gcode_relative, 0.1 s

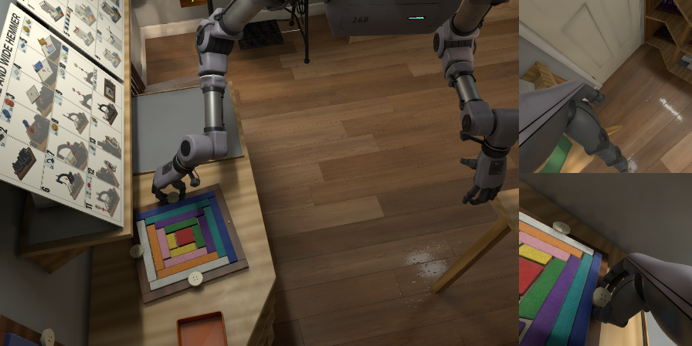R 201 -570 839, 3 0 -100, 10 -100 0, 33, tips 15 21 124, 22 69 126, 5 69 125, -12 42 56, -28 39 52. L 224 299 915, -38 0 -92, -92 -1 38, 96, tips 15 12 123, 26 -105 124, 5 -106 125, -16 -106 122, -40 -102 103. Base. Camera 842 -285 1881, -57 -1 -82, 2 100 -3

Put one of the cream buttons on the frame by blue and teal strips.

T1 G91 G1 X0.3 Y0.0 Z-0.3 A0.0 B0.0 C0.0 S19.0
T1 M100 (thumb) -0.9 -1.9 0.6
T1 M100 (index) 1.0 1.0 0.2
T1 M100 (middle) 0.0 1.6 0.0
T1 M100 (little) -0.2 0.9 0.1
